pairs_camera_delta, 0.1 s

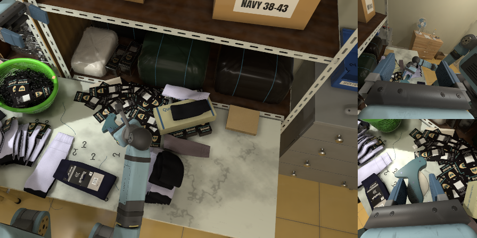R -220 30 1124, -56 -20 81, 71 -61 34, 51. L -391 -241 814, 91 41 -8, -38 75 -54, 94. Camera 1170, 4 -45 -89

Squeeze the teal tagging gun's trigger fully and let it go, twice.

R: position x=+46 y=-17 z=-13 rotation rx=-0.3 ry=+2.7 rz=+5.3 grip=-2 | L: position x=+0 y=+0 z=+0
